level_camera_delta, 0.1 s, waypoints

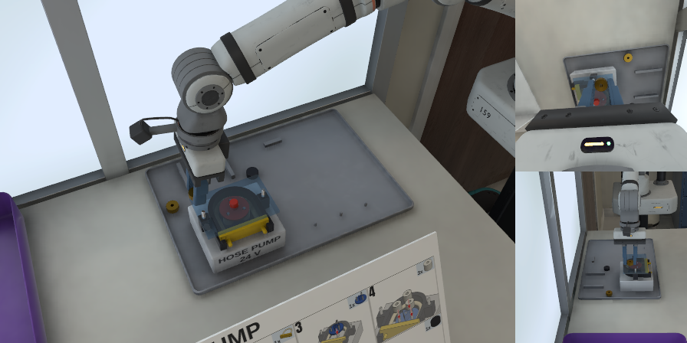R -110 660 537, -13 99 -5, -38 0 92, 24. Camera 794, -1 75 66, 100 1 0

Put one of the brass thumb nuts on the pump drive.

R510506485500500499492
